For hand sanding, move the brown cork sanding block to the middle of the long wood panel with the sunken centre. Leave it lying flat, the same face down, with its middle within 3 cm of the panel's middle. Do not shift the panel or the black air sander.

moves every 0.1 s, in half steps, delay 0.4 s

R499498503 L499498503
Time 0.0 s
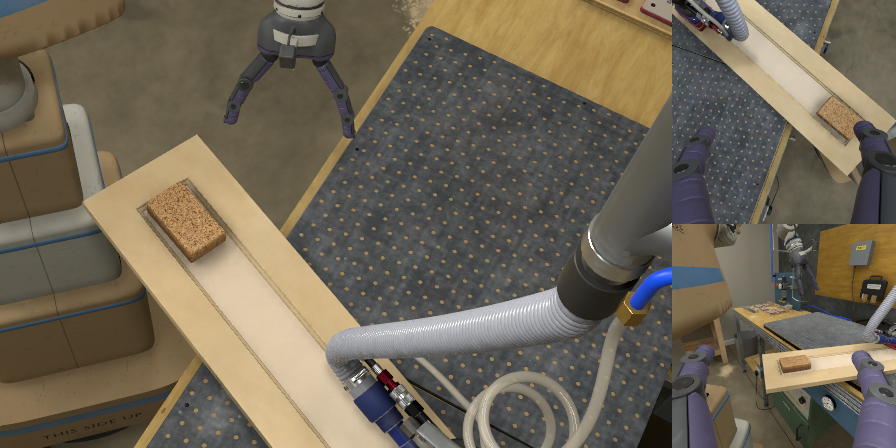C560 R391772408589507545545504411126t500426646i500574647e292768419 L505770439498590456401503511126t500575646i500426647e522683517

hold
L501500496496498501500
L506506485489494504500
L511512477482490504500
L513518470477486506500
L515526463473480507500
L518536460469476508500
L518546460469470508500e536610507
L513554464472466509500e530626501
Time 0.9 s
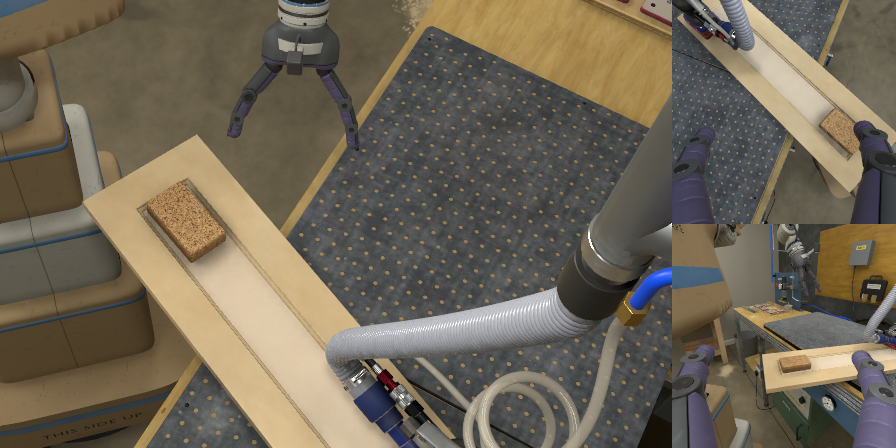C560 R391772408589507546545504411126t500426646i500574647e292768419 L507772433498585447400501504126t500575646i500426647e526690518

L507566470475462508500e521638493
L496576480482458508500e510646486
L478584490487458506500e495650478
L460588499496460506500e480650466
L442588509504462505500e467646458
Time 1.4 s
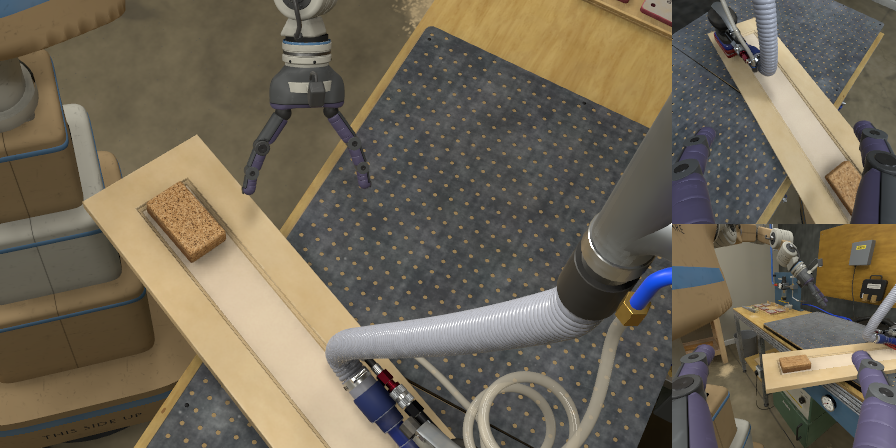C560 R391772408589507545545504411126t500426646i500574647e292768419 L512785423509569428403490478126t500575646i500426647e534718519

L425580516509468503500e455634452
L415570524515474499500e446620451
L408558528516480499500e439606449
L406546533518484498500e435592450
L416530532518490498500e438572457
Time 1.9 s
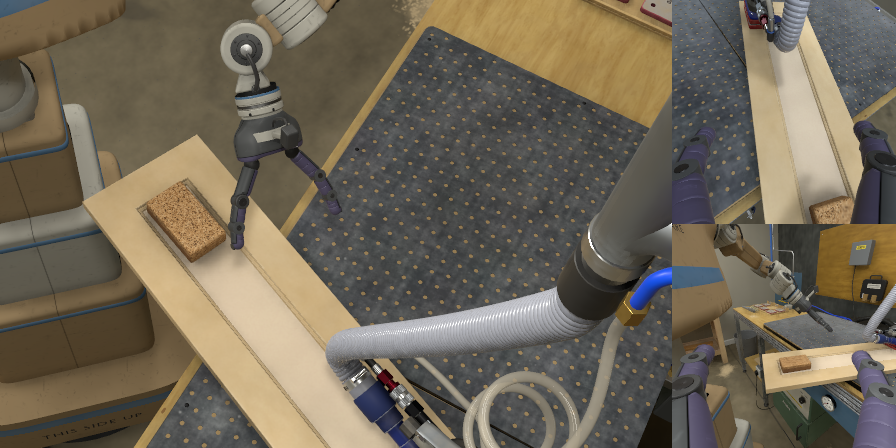C560 R391772408589507545545504411126t500426646i500574647e292768419 L502808423529569434416485448126t500575646i500426647e528754511

L424522531518494496500e442558464
L438512529514496498500e450544470
L454506521509498497500e461532477
L471502514508500497500e474520485
L486500509
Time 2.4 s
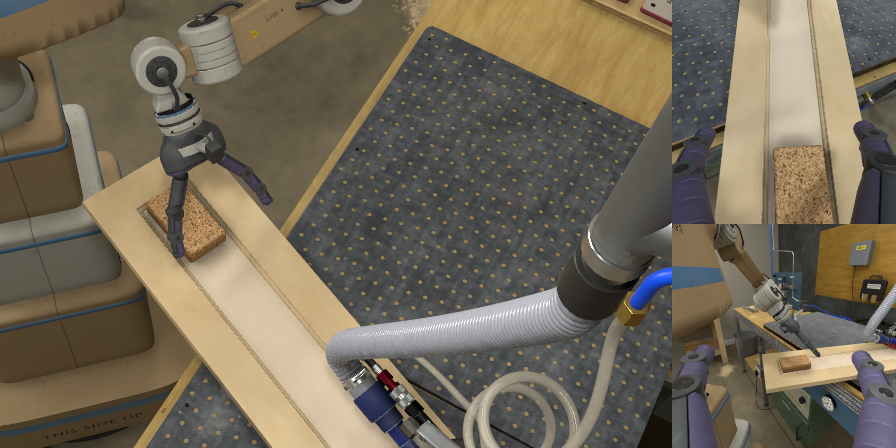C560 R391772408589507546545504411126t500426646i500574647e292768419 L480819431537578449423495436126t500575646i500426647e513776499

hold
hold
hold
hold
hold
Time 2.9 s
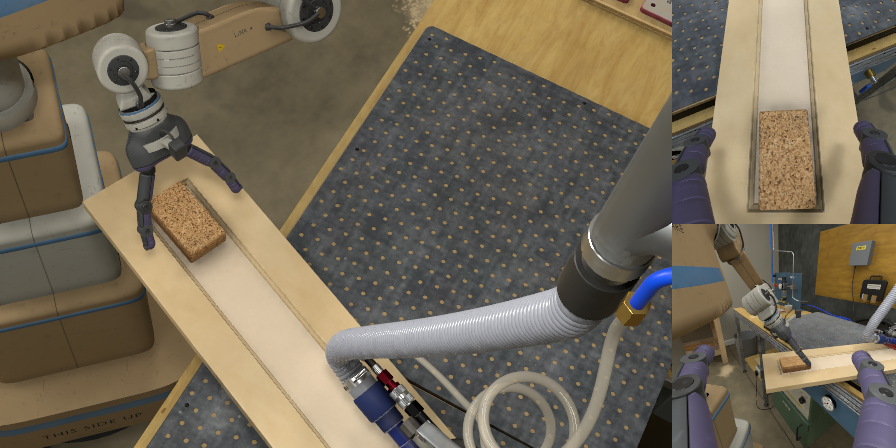C560 R390772408589507546545504411126t500426646i500574647e292768419 L473820434539580454423500436126t500575646i500426647e507780495

L501496504
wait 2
L499498503t500499500i500501500
L494508508t500488500i500512500
L490520514
L487532517t500490499i500511499
L487538517t500493500i500504500
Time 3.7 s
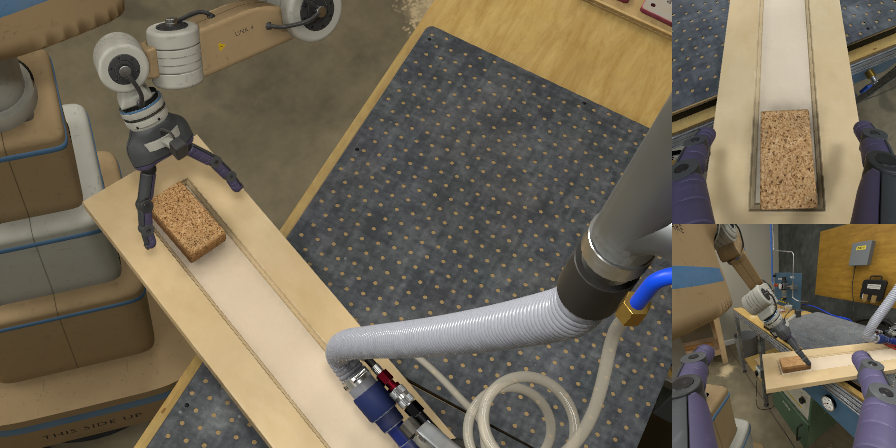C560 R391772408589507546545504411126t500426646i500574647e292768419 L473820434539580454423500436126t500574646i500426647e507780496

L488536515501498502500t500494500i500505500
L491528511t500503501i500506501
L496518508t500494502i500522501
L497512505t500498500i500501500
L499504504500500500500t500499499i500499499
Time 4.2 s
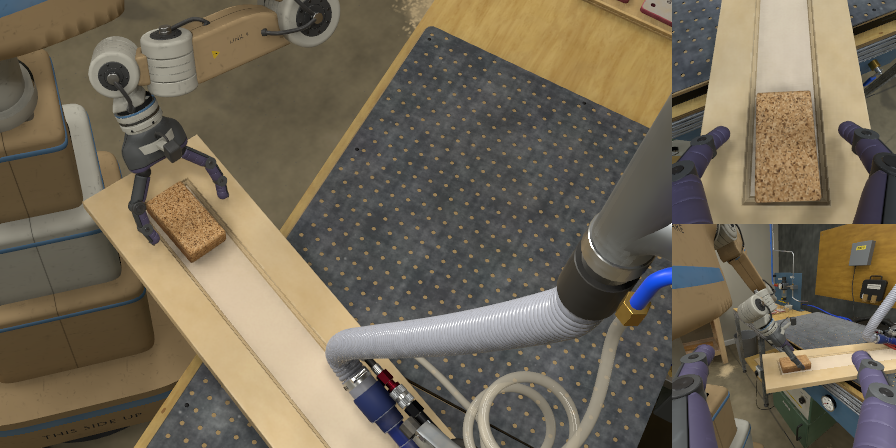C560 R391772408589507546545504411126t500426646i500574647e292768419 L470828437539580454424500435100t500558646i500441647e507780493

Lt500501499i500491499
L501498502t500500499
Lt500494500i500505500
Lt500486500i500511500
Li500511500
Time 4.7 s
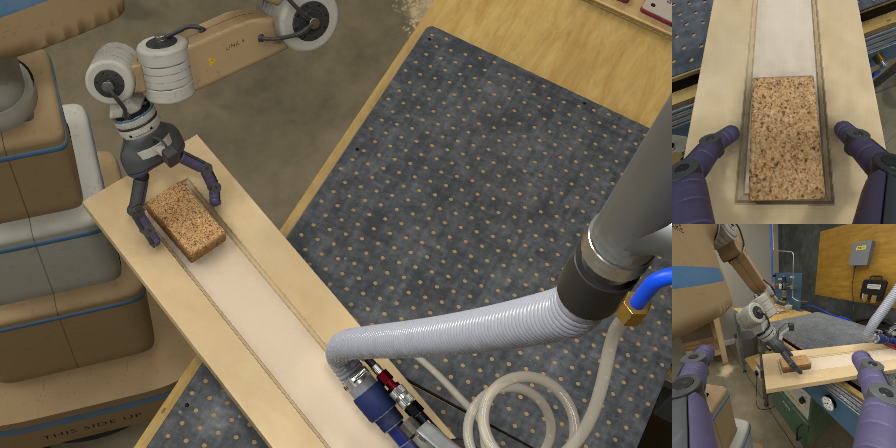C560 R390772408589507546545504411126t500426646i500574647e292768419 L470831438539580454424500435093t500557647i500447647e507780492

Li500511500
Lt500497500i500512500
Lt500497500i500512500
Lt500495500i500511500
Lt500493500i500501500
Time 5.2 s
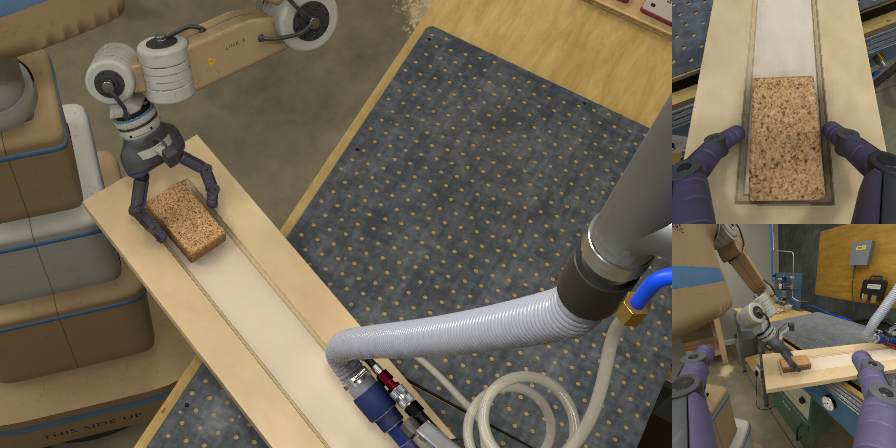C560 R390772408589507546545504411126t500426646i500574647e292768419 L470831438539580454424500435069t500543646i500457647e507780492

Lt500490498i500515496
Lt500479495i500531489
Lt500472492i500544482
L499490503i500541483
L501480502t500470492i500543483
L499472503
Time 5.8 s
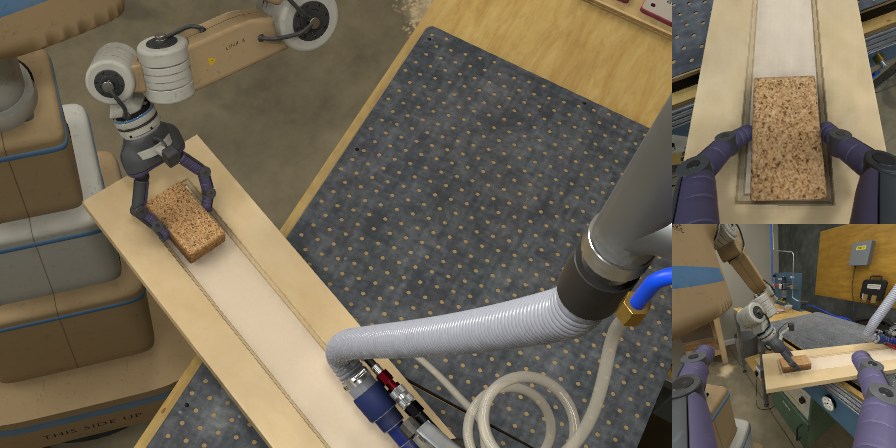C560 R390772408589507546545504411126t500426646i500574647e292768419 L470831438539580454424500435056t500539646i500466647e507780492

L501470504
L501478502
L501492502
hold
hold
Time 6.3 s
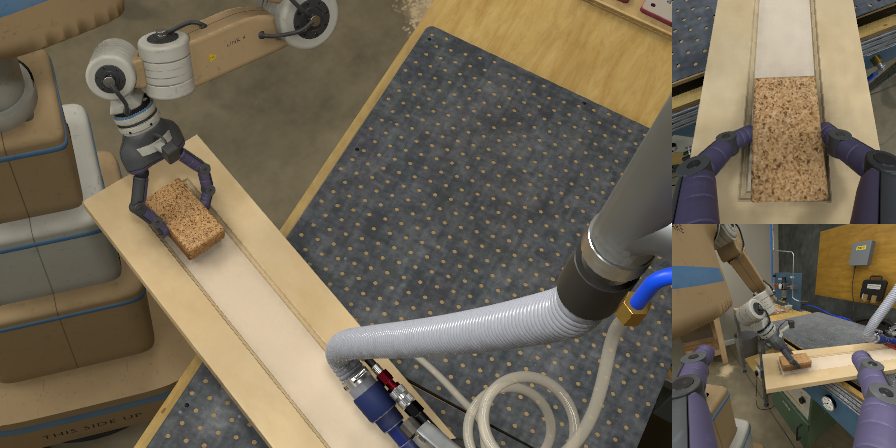C560 R390772408589507546545504411126t500426646i500574647e292768419 L469828438539580454424500435055t500539646i500467646e506781494

L512496485
L527494468
L543494452500502500500
L551494443
L553494438498502501500
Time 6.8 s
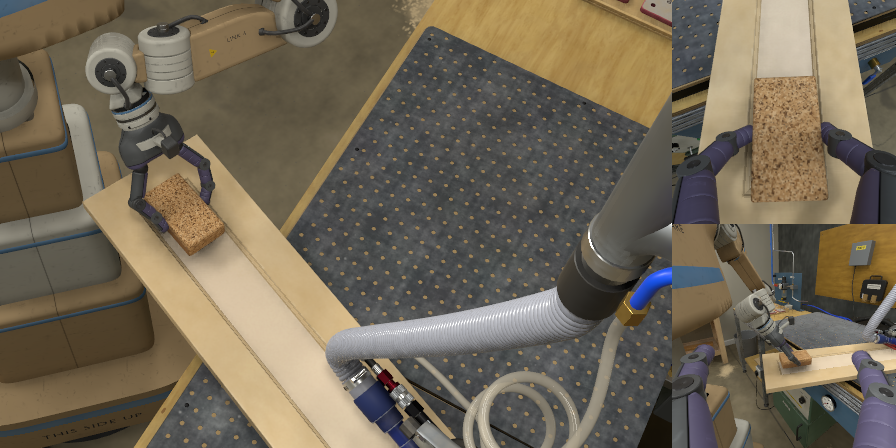C560 R390772408589507546545504411126t500426646i500574647e292768419 L470826438539580454424500435055t500539646i500467646e506781494

L552492434e473522515
L555492431497502499500e447540511
L563496429e449534487
L567498423498502501500e479508456
L571500415498502501500e512478433
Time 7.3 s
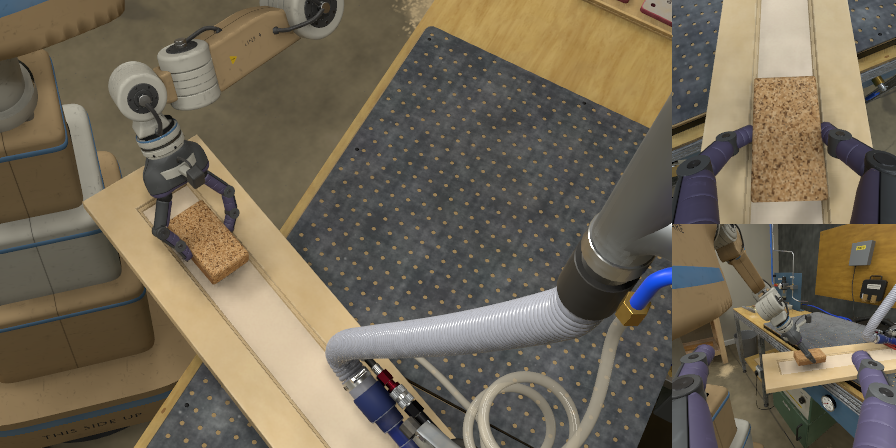C560 R391772408589507545545504411126t500426646i500574647e292768419 L482825423539580454423500436055t500539646i500467646e506781497

L566506419500504500500e541454425
L560510427e552440428
L551514443e548440440
L536518461e534452457
L524520477498500501500e520466472
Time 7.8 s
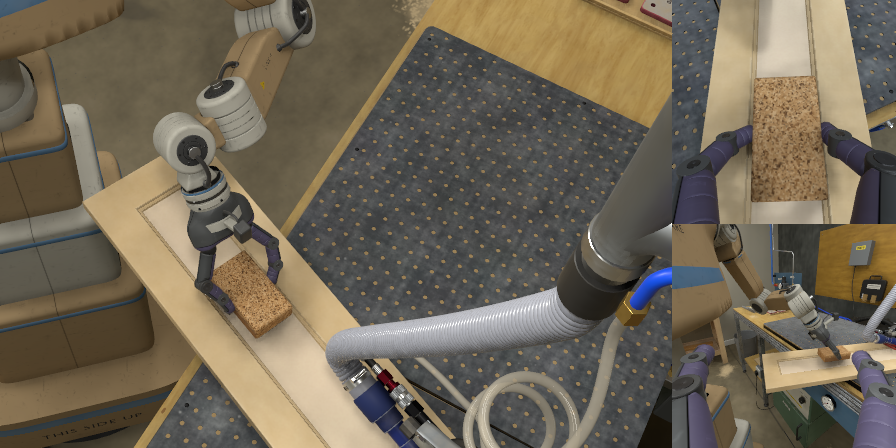C560 R390772408589507545545504411126t500426646i500574647e292768419 L498826402538580453423500437055t500539646i500467646e503781486

L511516490e511478484
L506508498e507486489
L501502502
hold
hold
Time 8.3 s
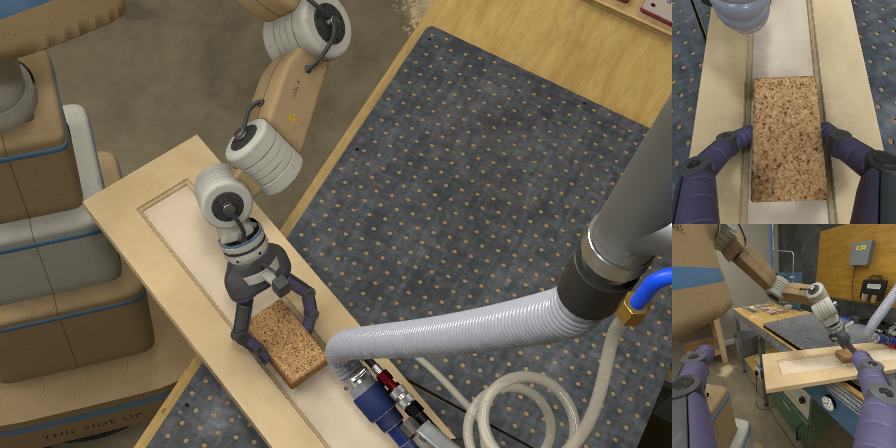C560 R391772408589507545545504411126t500426646i500574647e292768419 L508831390538580453422500437055t500539646i500467646e511771476

L501498502500500500500
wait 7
Lt500476494i500535488
Lt500491499i500514498
Lt500501500i500499500
Lt500503500i500497500
Lt500504500i500496500
L501496502t500515500i500482500
Lt500517500i500479500
Lt500510500
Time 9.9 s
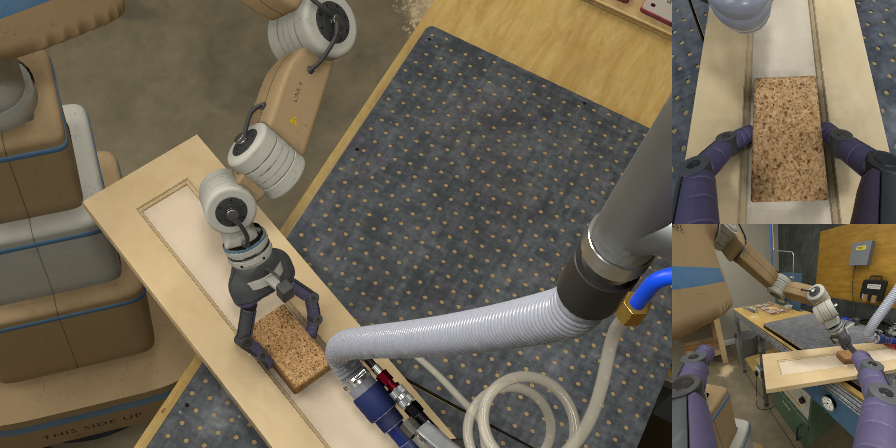C560 R391772408589507546545504411126t500426646i500574647e292768419 L509832390538580453422500437058t500541646i500465647e511770476

Li500493500
Lt500499500i500498500
hold
hold
hold
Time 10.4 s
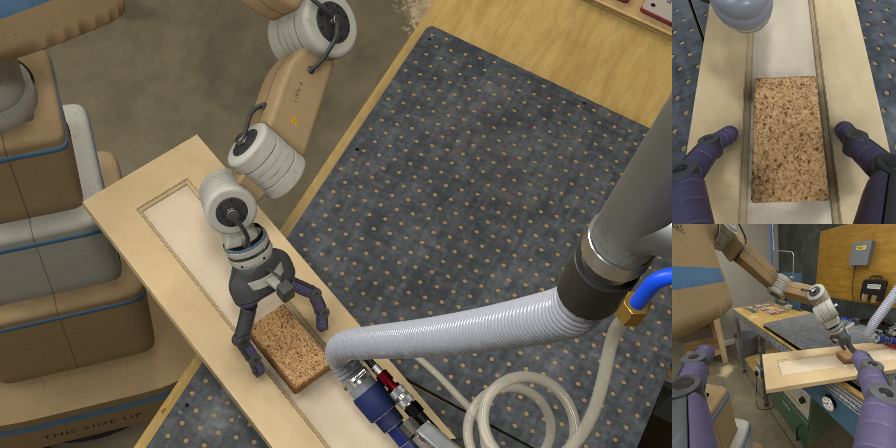C560 R391772408589507546545504411126t500426646i500574647e292768419 L509832390538580453422500437095t500557646i500445647e511770476

Le505484484
L498498501e514466472
Le516456465
L499496503e513452464
Le511452465
Le507452464
Le502452461
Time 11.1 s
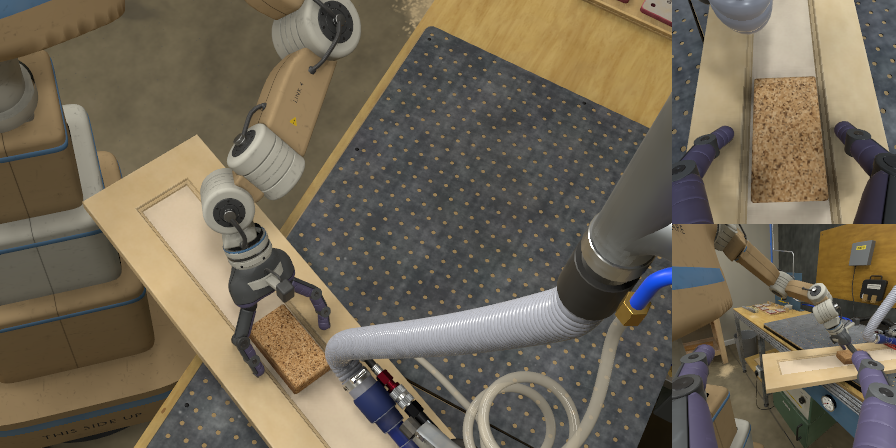C560 R391772408589507545545504411126t500426646i500574647e292768419 L509832390538579452422500437095t500556646i500444647e514764472

Le498452461
Le496452461
Le491452461
Le487450460
L499498503e482452459
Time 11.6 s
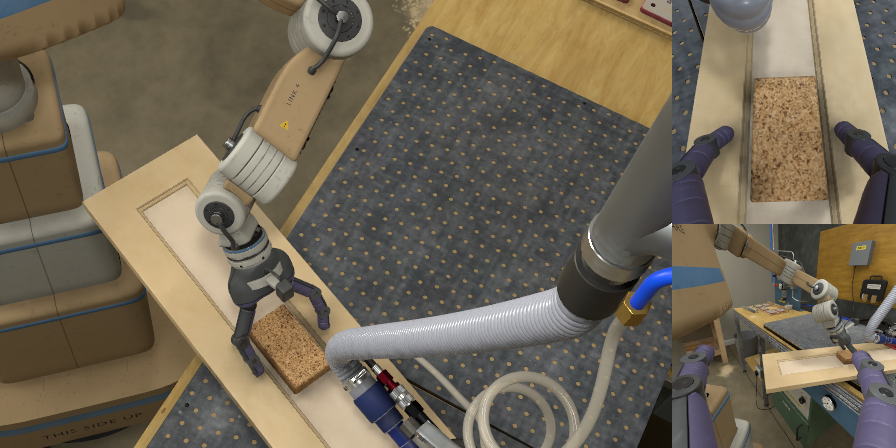C560 R391772408589507546545504411126t500426646i500574647e292768419 L509832390538579452422500437095t500556646i500444647e516751463

Le477448457
Le471452457
R499496503 L496488508e477460470
L489474518e494468487
L480456530503500501500e504468499
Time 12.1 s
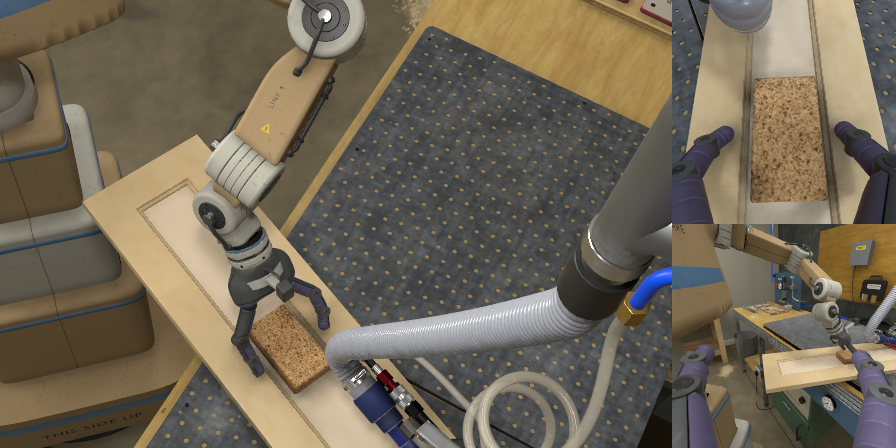C560 R391772408589507546545504411126t500426646i500574647e292768419 L509832390538579452422499437095t500556646i500444647e513739454

L473442539504500501500e509466501
L468430542505500503500
L466426543505500503500
L469432540505498503500
L473442534505498503500
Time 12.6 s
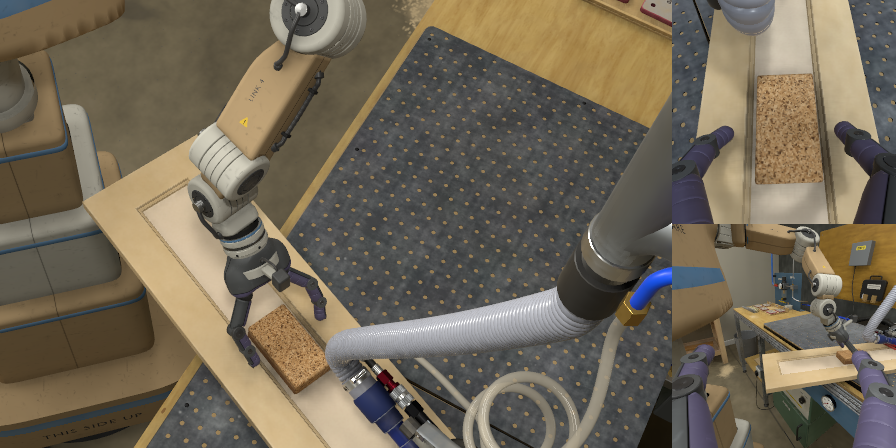C560 R390772408589507546545504411126t500426646i500574647e292768419 L506826394537580453422499438095t500556646i500444647e512728451

L480460523
L491480511
L497494505502500499500
hold
hold
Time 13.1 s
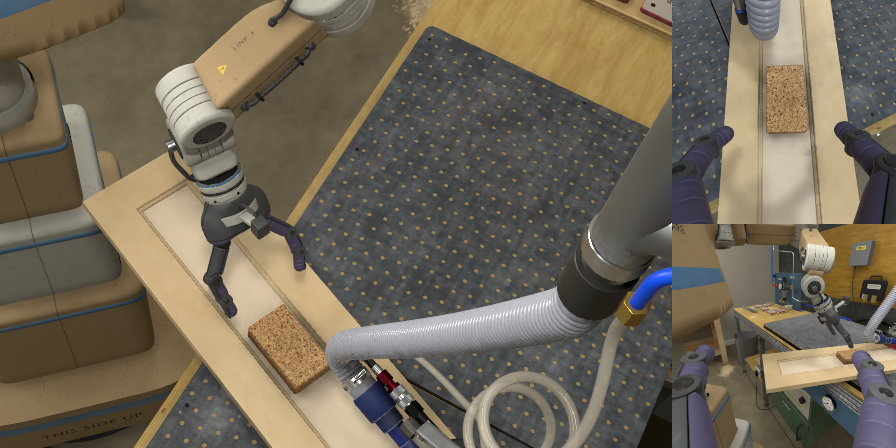C560 R390772408589507546545504411126t500426646i500574647e292768419 L498809404535583456422499437095t500556646i500444647e513719451

L499496503
hold
hold
hold
hold
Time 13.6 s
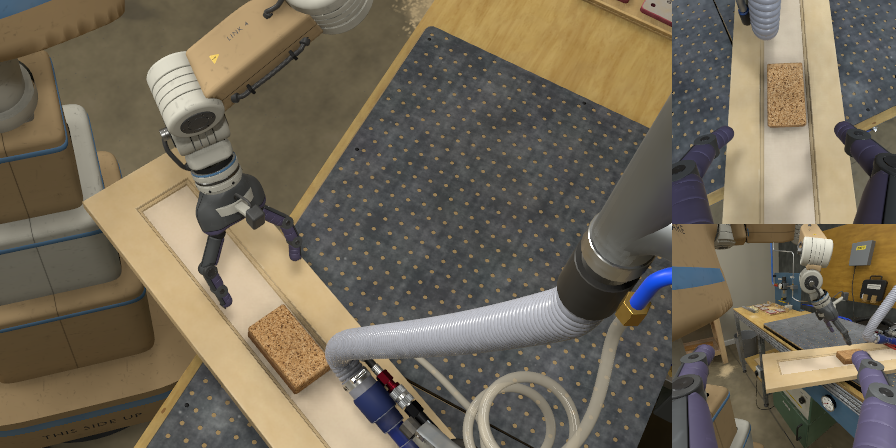C560 R390772408589507546545504411126t500426646i500574647e292768419 L497808404535583456422500437095t500556646i500444647e512718451

hold
hold
hold
hold
hold
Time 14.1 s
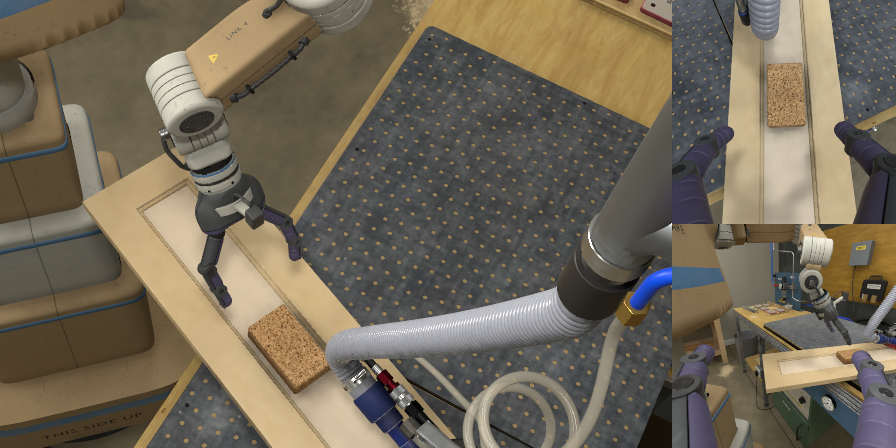C560 R390772408589507546545504411126t500426646i500574647e292768419 L497808404535583456422500437095t500556646i500444647e512718451

done
